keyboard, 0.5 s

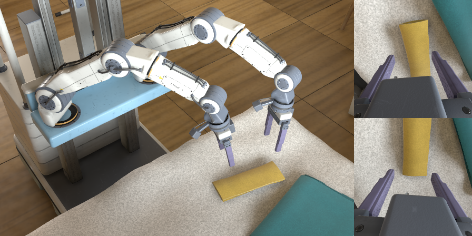R 115 1154 1056, 19 98 3, 31 -3 -95, 70. L 269 1154 1114, -10 99 -6, 31 -3 -95, 70. Camera 1322, -3 68 73, 100 4 0

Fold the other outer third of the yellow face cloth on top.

R> a9 r14 w10 j2 L> r13 w14 l1
